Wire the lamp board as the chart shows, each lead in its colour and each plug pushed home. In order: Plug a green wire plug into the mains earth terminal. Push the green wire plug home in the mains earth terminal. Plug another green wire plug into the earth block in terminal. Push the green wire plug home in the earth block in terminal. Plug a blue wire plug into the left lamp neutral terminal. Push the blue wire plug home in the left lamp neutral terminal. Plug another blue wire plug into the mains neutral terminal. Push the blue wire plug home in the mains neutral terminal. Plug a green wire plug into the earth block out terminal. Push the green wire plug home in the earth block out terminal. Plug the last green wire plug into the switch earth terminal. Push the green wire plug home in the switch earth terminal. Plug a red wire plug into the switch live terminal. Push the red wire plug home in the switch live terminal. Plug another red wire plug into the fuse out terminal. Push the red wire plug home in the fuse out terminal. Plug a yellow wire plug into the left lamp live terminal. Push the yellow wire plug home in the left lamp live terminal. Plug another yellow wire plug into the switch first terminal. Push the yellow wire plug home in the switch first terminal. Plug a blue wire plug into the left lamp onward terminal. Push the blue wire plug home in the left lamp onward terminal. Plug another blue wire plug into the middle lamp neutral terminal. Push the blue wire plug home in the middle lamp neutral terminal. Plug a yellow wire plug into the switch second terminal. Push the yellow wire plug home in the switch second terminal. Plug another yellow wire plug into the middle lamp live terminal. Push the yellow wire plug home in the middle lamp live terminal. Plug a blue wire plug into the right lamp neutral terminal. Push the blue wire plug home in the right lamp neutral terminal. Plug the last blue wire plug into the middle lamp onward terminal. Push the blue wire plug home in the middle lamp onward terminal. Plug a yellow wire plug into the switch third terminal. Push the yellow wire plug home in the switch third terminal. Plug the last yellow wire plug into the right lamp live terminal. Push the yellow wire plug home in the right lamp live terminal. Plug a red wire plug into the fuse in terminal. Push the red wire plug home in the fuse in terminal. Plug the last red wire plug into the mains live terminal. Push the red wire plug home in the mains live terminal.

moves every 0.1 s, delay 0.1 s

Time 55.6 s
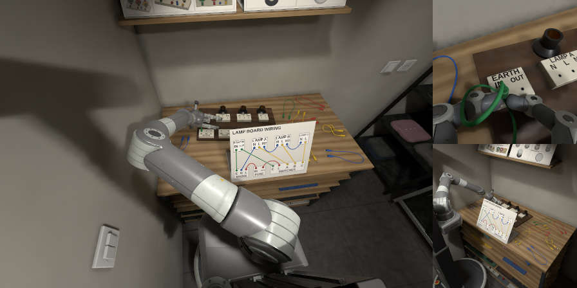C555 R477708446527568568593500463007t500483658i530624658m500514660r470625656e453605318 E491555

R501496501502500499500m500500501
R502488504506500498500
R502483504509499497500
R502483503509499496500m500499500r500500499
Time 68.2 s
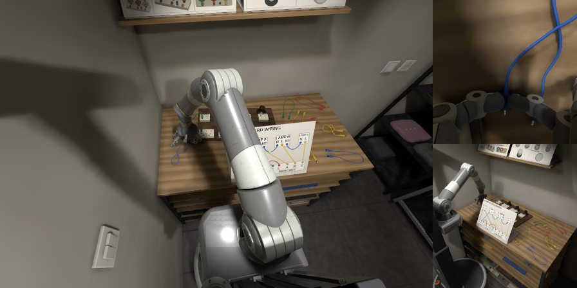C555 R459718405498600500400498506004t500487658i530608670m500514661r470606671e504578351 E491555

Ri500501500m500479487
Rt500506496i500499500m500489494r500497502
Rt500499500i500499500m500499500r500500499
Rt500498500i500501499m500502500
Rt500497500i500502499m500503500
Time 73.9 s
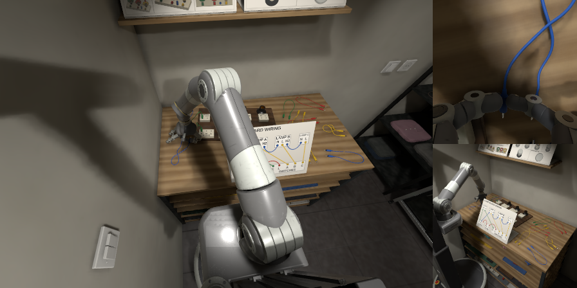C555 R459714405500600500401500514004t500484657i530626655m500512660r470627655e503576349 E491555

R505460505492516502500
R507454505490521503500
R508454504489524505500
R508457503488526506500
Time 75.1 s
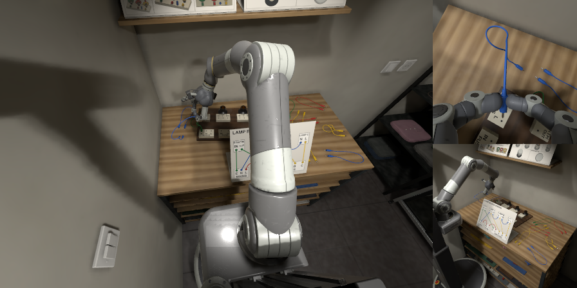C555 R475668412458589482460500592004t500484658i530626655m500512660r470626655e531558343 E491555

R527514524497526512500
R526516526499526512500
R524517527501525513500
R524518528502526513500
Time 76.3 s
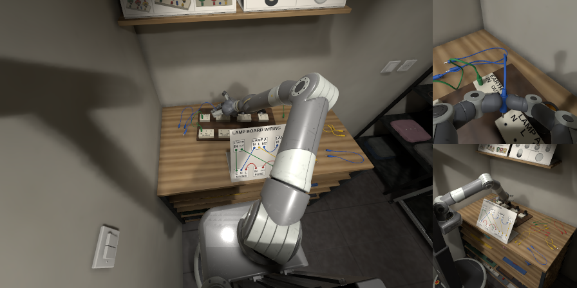C555 R499694451433556548558501581004t500484658i530626655m500512660r470626656e572586352 E491555

R500514500
R500505499
R499501500500500500500
hold
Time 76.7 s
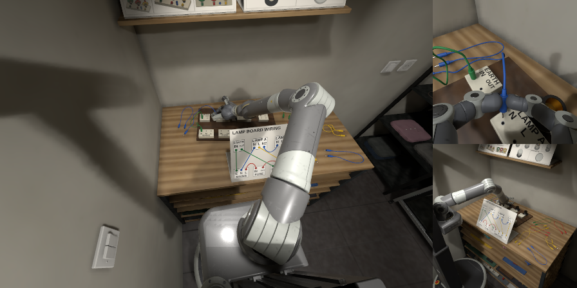C555 R499701452433556550560500580004t500484658i530626655m500512660r470626656e574593353 E491555

R500500500
hold
hold
Re496497501
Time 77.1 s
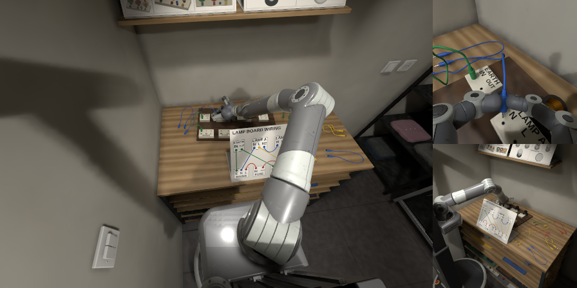C555 R499701452433556550560500580004t500484658i530626655m500512660r470626656e574593353 E491555

Re490494503
Re484491504
Re480490505
Re479489504
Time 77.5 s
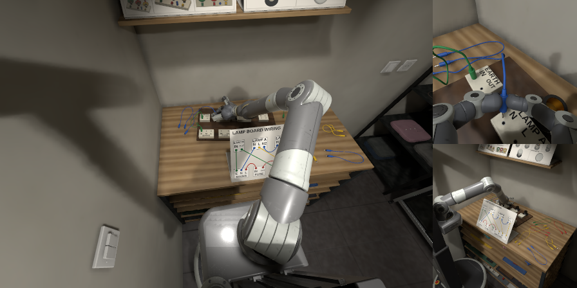C555 R499701452433556549560500580004t500484658i530626655m500512660r470626656e570591354 E491555

Re478490504
Re477491504
Re478493504
hold
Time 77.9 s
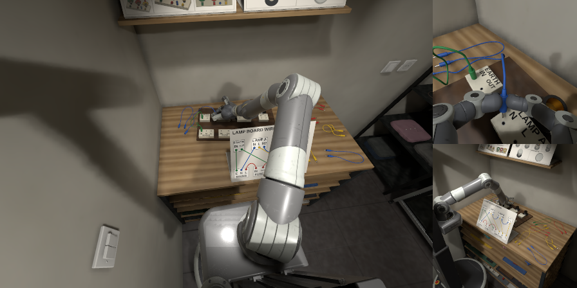C555 R499701452433556549560500580004t500484658i530626655m500512660r470626656e558586356 E491555

hold
hold
hold
hold
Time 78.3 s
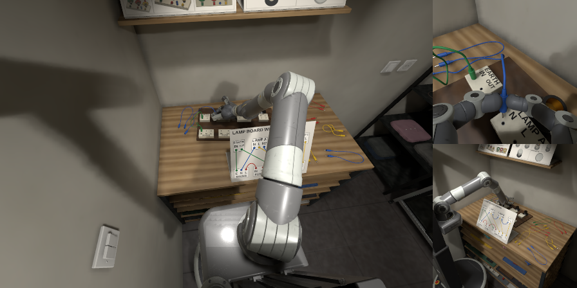C555 R499701452433556550560500580004t500484658i530626655m500512660r470626656e558586357 E491555

R499489499
R499478499
R500472499500499500500
R501470499500498500500
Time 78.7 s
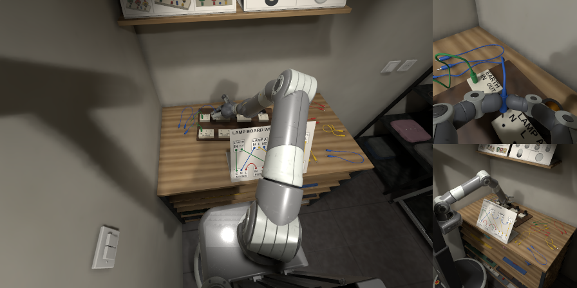C555 R499696452433556550560500580004t500484658i530626655m500512660r470626656e557582355 E491555

R503463499500497500500
R505458498500496500500
R508471495500495500500
R508492494499494500500
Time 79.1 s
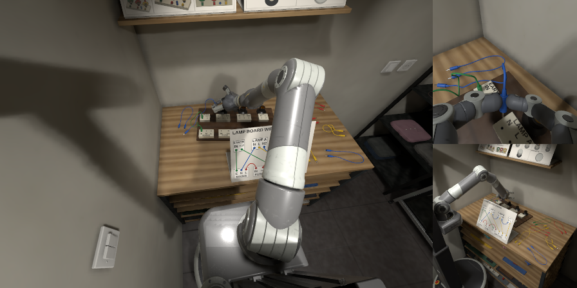C555 R500680451432556547557500582004t500484658i530626655m500512660r470626656e555571350 E491555

R502518499499494501500
R493537504500495501500
R490543505500497500500
R491537505
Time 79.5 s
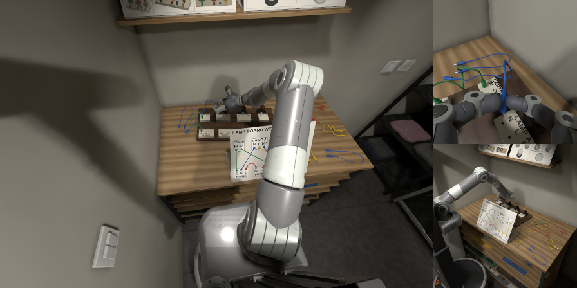C555 R501686450428556541550500587004t500484658i530626655m500512660r470626656e556577353 E491555

R495529503
R499523501
R501513500
R501504500
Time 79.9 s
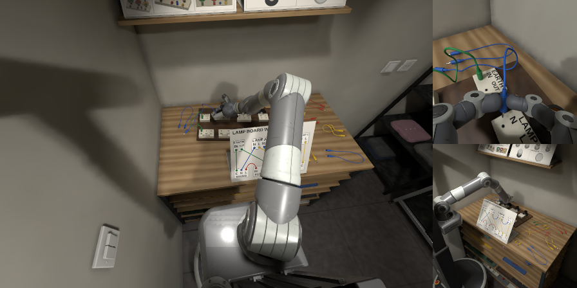C555 R498700452427556540549501587004t500484658i530626655m500512660r470626656e556588358 E491555

hold
hold
hold
hold
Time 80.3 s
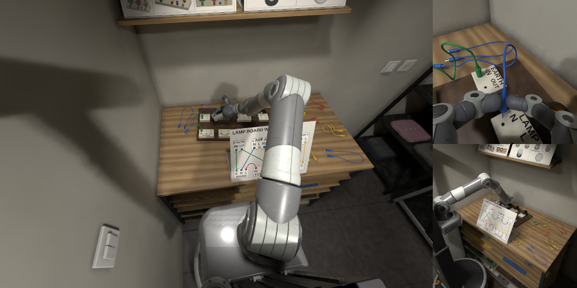C555 R498701452428556540549500587004t500484658i530626655m500512660r470626656e557589358 E491555

hold
hold
hold
R499488499499498499500
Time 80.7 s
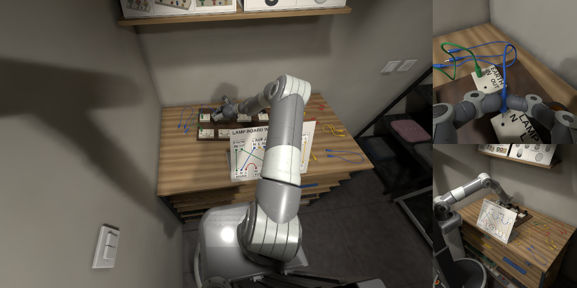C555 R498701452428556540549500587004t500484658i530626655m500512660r470626656e557589358 E491555

R497474498499495497500
R495461498498492495500
R492455497497489493500
R485453493496487491500
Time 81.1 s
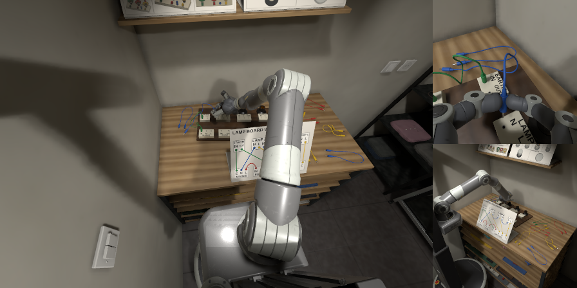C555 R497691451427559535543500590004t500484658i530626655m500512660r470626656e552581356 E491555

R475457486496485490500
R465467480497483489500
R457479475497483489500
R453487472497483489500
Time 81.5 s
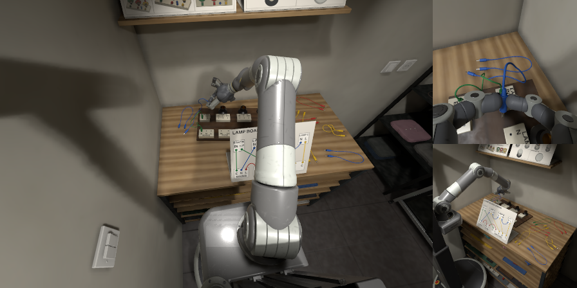C555 R487673445431571516523499597004t500484658i530626655m500512660r470626656e539569352 E491555

R452490471498483488500e459490491
R453490470499485489500e460490489
R454489468500486490500
R461486462500487492500
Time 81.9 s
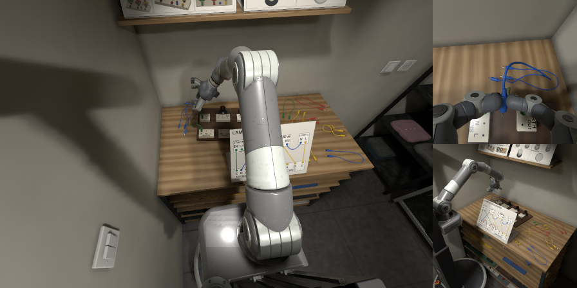C555 R467668432442582499499500600004t500484658i530626655m500512660r470626656e523564347 E491555

R469482458501488493500
R479478456501488494500
R488476455500487495500
R497475453500486494500
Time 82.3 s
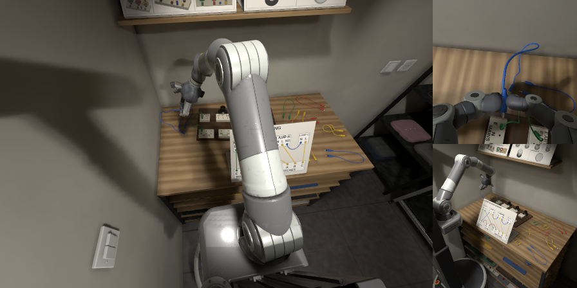C555 R453659411453588490478499598004t500484658i530626655m500512660r470626656e514551334 E491555

R503475451501484494500
R504474449502482494500
R504475450502481493500
R503474451502481493500
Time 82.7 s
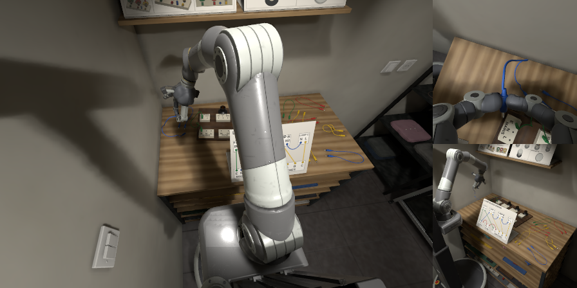C555 R454650392463592484458499591004t500484658i530626655m500512660r470626656e514541322 E491555

R504474452502482494500
R504474452502483495500
R503475452502485495500
R504481456502488496500
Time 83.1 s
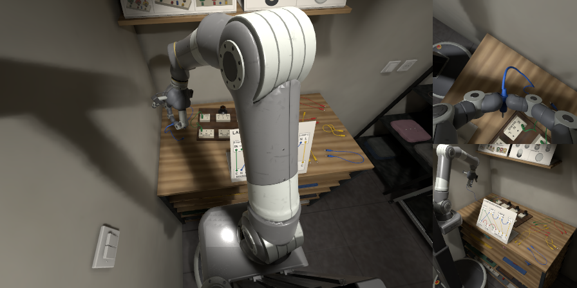C555 R456638371476595481436499577004t500484658i530626655m500512660r470626656e517532306 E491555

R506490464501491497500
R509509489498498500500
R512529515496506502500
R514541530494511504500
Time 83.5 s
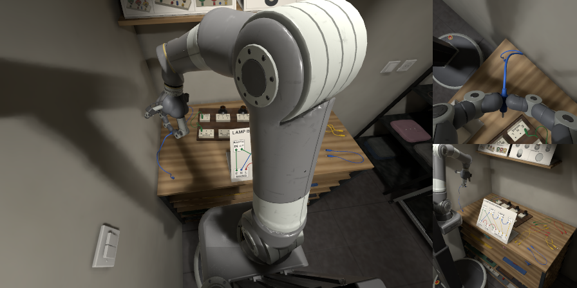C555 R458635358481596481427499568004t500484658i530626655m500512660r470626656e521527296 E491555

R514543533494513506500
R514543533495515507500
R516543536495516508500
R517540538496517509500
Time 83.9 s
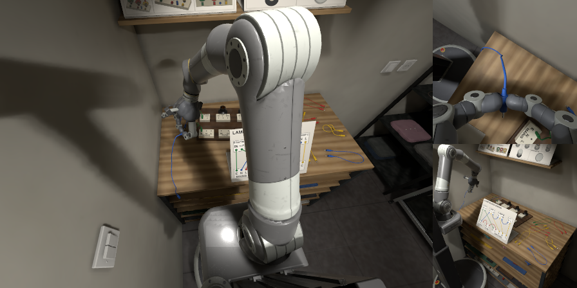C555 R464653370470593477441501581004t500484658i530626655m500512660r470626656e519534312 E491555

R520535539496518510500e510522537
R523528540497519511500
R526523542498519511500
R529516545498519511500
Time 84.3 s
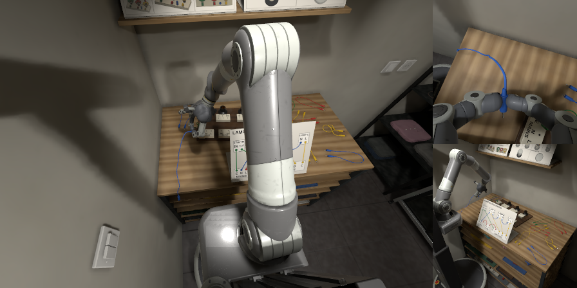C555 R472669387452586480464501593004t500484658i530626655m500512660r470626656e523544329 E491555

R530511546499520511500
R530508547500520511500
R530506546500519511500
R530508546501518511500
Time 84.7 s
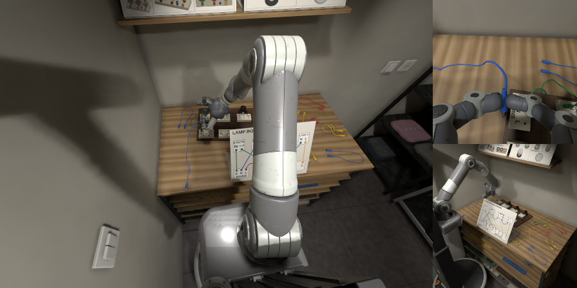C555 R486675410434575496495501600004t500484658i530626655m500512660r470626656e537556342 E491555

R528511546502518511500
R523513548502517510500
R517516550503516509500
R509520550503515508500
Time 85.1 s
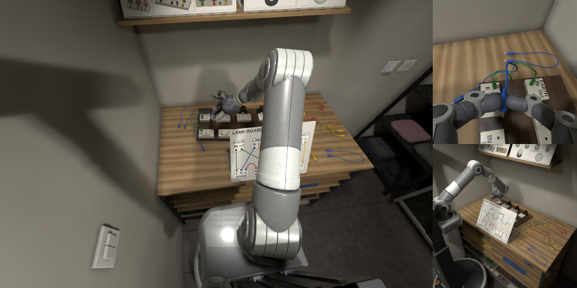C555 R496680431425564514520501598004t500484658i530626655m500512660r470626656e546569351 E491555

R503524547503514508500
R501530536503510505500
R502533524502507503500e502535515
R501530513
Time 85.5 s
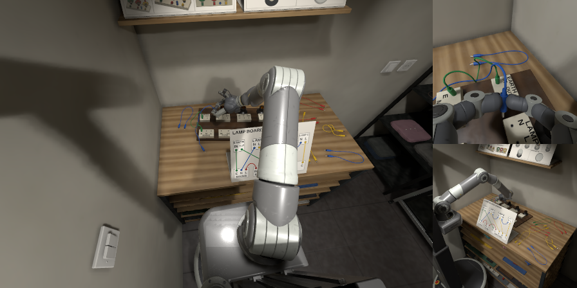C555 R498690447423557527534501594004t500484658i530626655m500512660r470626656e549582357 E491555

R500525506
R501514502
R501504500501501500500
hold
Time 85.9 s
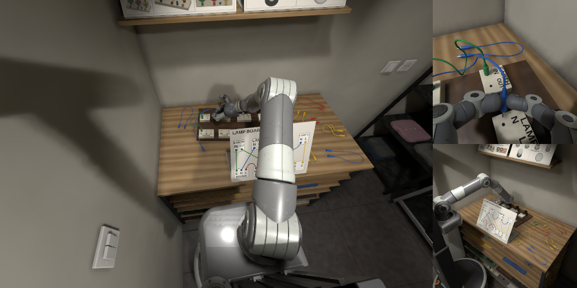C555 R498701451423556530537501593004t500484658i530626655m500512660r470626656e549592360 E491555

hold
R503505499
R506509498
R504509498
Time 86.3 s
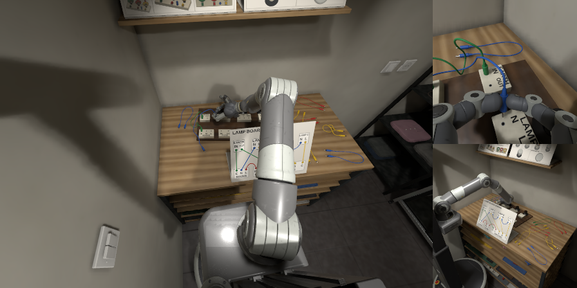C555 R498701451423556531537500593004t500484658i530626655m500512660r470626656e550592360 E491555

R500506500
R500504500
R503503499
R505501498499500498500
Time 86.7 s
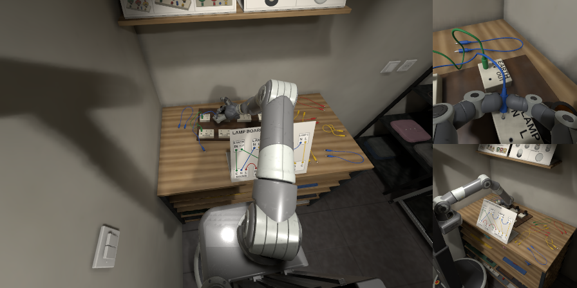C555 R500704450423556530537500593004t500484658i530626655m500512660r470626656e551594361 E491555

R505500498499500496500
R504499499498500495500
R504499498498500495500
R505500498498500495500
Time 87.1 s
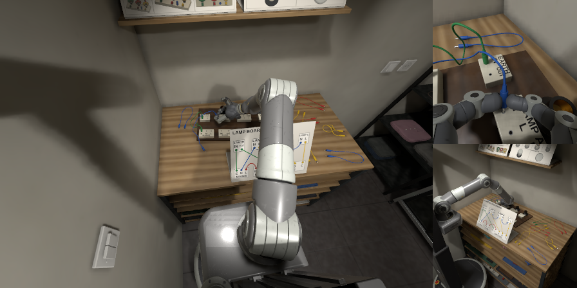C555 R502705450426561529537500593004t500484658i530626655m500512660r470626656e549591360 E491555

R505501498498500495500
R505501498498500495500
R504502498498500495500
R503502498
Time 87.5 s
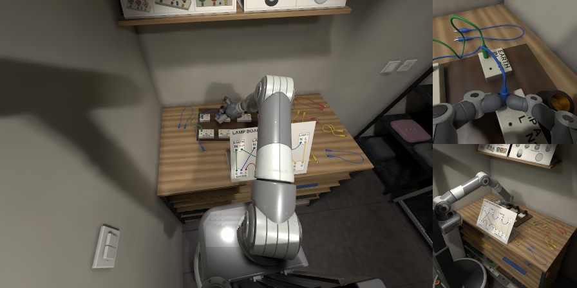C555 R504705449430566528537500593004t500484658i530626655m500512660r470626656e546589360 E491555

R502503499
R502504500
R501504500
hold
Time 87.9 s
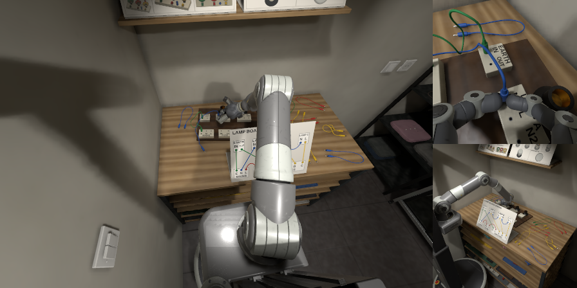C555 R505706449432568527537500593004t500484658i530626655m500512660r470626656e545589360 E491555

hold
R500501500
hold
R500500500
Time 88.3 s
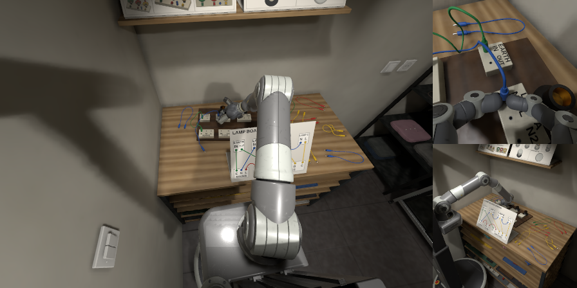C555 R505706448432568527537500593004t500484658i530626655m500512660r470626656e546589360 E491555

hold
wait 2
R501501499
R501502499
R501503499
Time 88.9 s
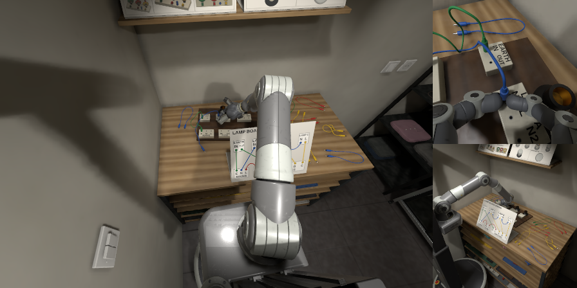C555 R505706448432568527537500593004t500484658i530626655m500512660r470626656e546589360 E491555

R500503500
hold
R500502500
hold
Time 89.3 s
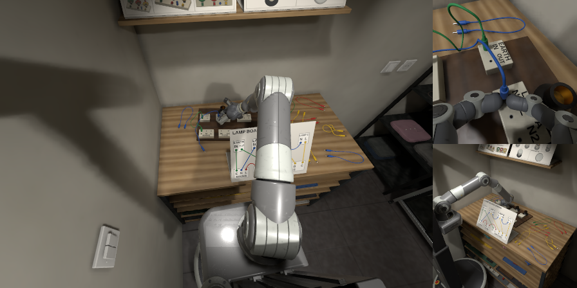C555 R505707448432568527537500593004t500484658i530626655m500512660r470626656e546590360 E491555

hold
R500500500
Rt500503498m500495497
Rt500501499m500498499
R500499500t500499500m500501500
Rt500498500m500502500
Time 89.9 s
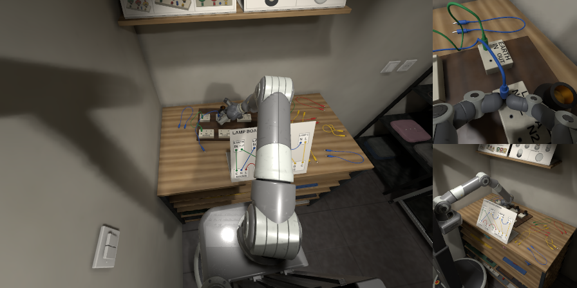C555 R505707448432568527537500593004t500484658i530626655m500512660r470626656e546590360 E491555

Rt500497500m500503500
Rt500498500m500504500
Ri500499501r500499501
hold
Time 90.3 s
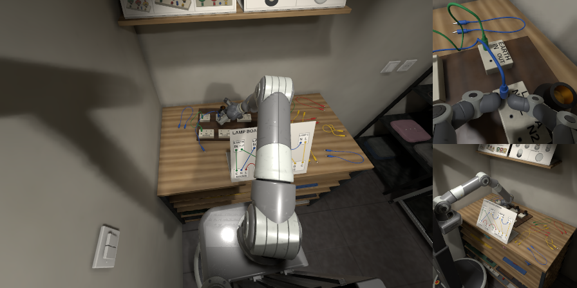C555 R505707448432568527537500593009t500482658i530626655m500515660r470626656e546590360 E491555

R500498500
R498491501501500504500i500499501
R496484502503500508500
R497483502504500508500
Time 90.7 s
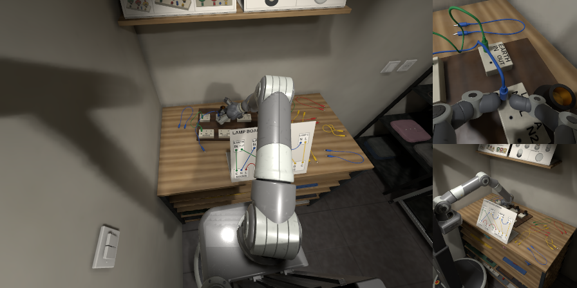C555 R505706448430566527537500593011t500482657i530625656m500516660r470625656e547589360 E491555

R498487501503500507500
R498493500501500505500
hold
hold
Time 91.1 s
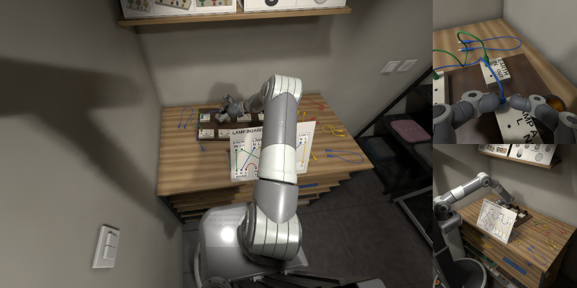C555 R504700449424558530537500593011t500482657i530625657m500516660r470625656e552589359 E491555

hold
Rt500504500m500496500
Rt500505500m500495500
Rm500495500
Rt500504500m500495500
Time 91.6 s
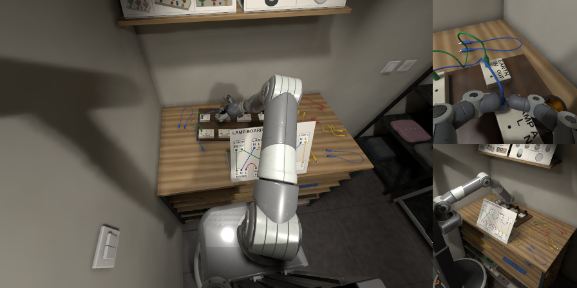C555 R504700449424558530537500593006t500484658i530625657m500514660r470625656e552589359 E491555

Rt500503500m500495500
Rt500503500m500495500
Rt500501499i500499501m500496498r500499501
Rt500506495i500495504m500489492r500495504
